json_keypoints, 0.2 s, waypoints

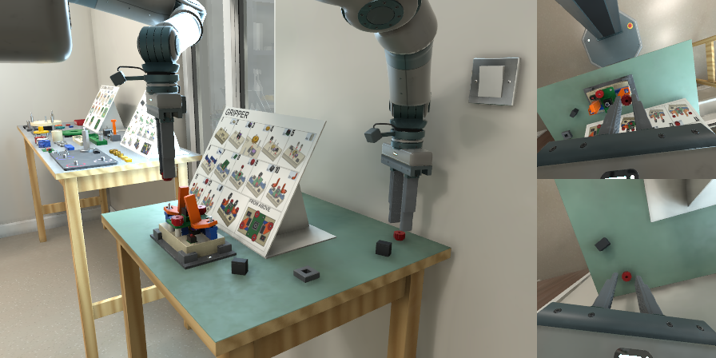R 725 -251 43, 0 0 -100, 39 92 0, 40. L 314 46 156, 0 0 -100, 15 99 0, 23. Base. Camera -1 -801 367, 55 80 -25, 83 -56 0
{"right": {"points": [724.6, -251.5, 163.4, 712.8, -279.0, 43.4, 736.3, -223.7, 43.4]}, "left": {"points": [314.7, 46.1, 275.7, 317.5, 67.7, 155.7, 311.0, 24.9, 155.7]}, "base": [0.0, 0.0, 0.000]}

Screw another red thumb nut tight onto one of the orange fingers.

{"right": {"points": [724.8, -251.7, 163.0, 712.9, -279.1, 43.0, 736.4, -223.9, 43.0]}, "left": {"points": [312.0, 46.5, 264.7, 314.5, 65.0, 144.8, 308.6, 28.5, 144.7]}, "base": [-0.3, 0.4, 0.000]}
